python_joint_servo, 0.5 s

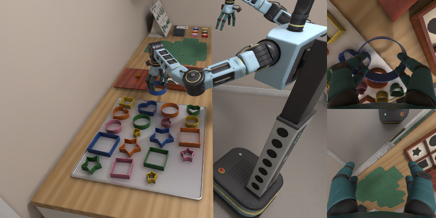R joints 96 30 -68 73 -93 115 134, 540 -179 1161, 0 0 -100, 0 100 0, 112, tips 19 -66 131, 19 66 131, -19 66 131, -19 -66 131. L joints 47 59 -35 82 -113 101 -80, 501 439 955, 0 0 -100, 0 -100 0, 65, tips 19 41 131, 19 -39 131, -19 -39 131, -19 41 131. Torso joints 729. Base. Camera -300 1040 1589, 61 -49 -63, -63 -77 0
right.servo_j([1.671, 0.522, -1.182, 1.278, -1.616, 2.014, 2.334])
right.gripper.move(0.112)
right.move_thumb(0.019, -0.066, 0.131)
right.move_index(0.019, 0.066, 0.131)
right.move_middle(-0.019, 0.066, 0.131)
right.move_ring(-0.019, -0.066, 0.131)
left.servo_j([0.812, 1.037, -0.617, 1.425, -1.971, 1.765, -1.398])
left.gripper.move(0.065)
left.move_thumb(0.019, 0.041, 0.131)
left.move_index(0.019, -0.039, 0.131)
left.move_middle(-0.019, -0.039, 0.131)
left.move_ring(-0.019, 0.041, 0.131)
torso.move(0.729)
base.move(0.000, 0.000, 0.000)

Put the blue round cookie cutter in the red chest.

left.servo_j([0.807, 1.029, -0.620, 1.459, -1.971, 1.771, -1.361])
left.gripper.move(0.112)
left.move_thumb(0.021, 0.072, 0.124)
left.move_index(0.019, -0.086, 0.116)
left.move_middle(-0.019, -0.085, 0.116)
left.move_ring(-0.019, 0.085, 0.116)
